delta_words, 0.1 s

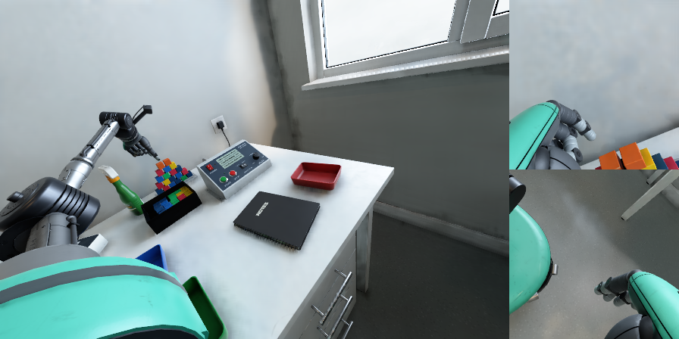R 132 600 -444, -24 94 -23, 67 33 66, 96, tips 15 -12 123, 21 106 124, 4 106 125, -13 107 122, -28 104 102. L -498 191 671, 7 97 25, 73 12 -67, 39, tips 15 -10 124, 15 -85 126, 6 -43 74, -10 -40 66, -21 -39 59. Base. Head 48 15. Camera 1115, -14 48 86, 96 28 0

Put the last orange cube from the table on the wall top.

R right 0t500500500i500500500m500500500r500500500 L right 13 down 2 near 27 tipaway 1 ccw 1 tipleft 2 open 24t500519500i500482499m500500500r500499499l500500500 B500500500 E500501
